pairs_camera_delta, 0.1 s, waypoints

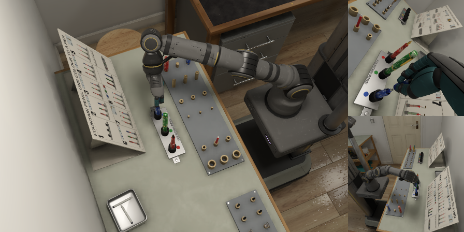R -51 -57 1299, -2 42 91, 10 90 -42, 3, tips 13 32 104, 18 45 105, 3 49 105. Base. Camera 2148, 3 -43 -90

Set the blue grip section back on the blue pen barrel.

position x=-4 y=+3 z=+5 rotation rx=-0.4 ry=-0.8 rz=-1.6 grip=-3 thumb thumb_x=+2 thumb_y=+11 thumb_z=-4 index index_x=-1 index_y=-6 index_z=-2 middle middle_x=+0 middle_y=-7 middle_z=-3 | base forward=+0 left=+1 turn_left=+0.0
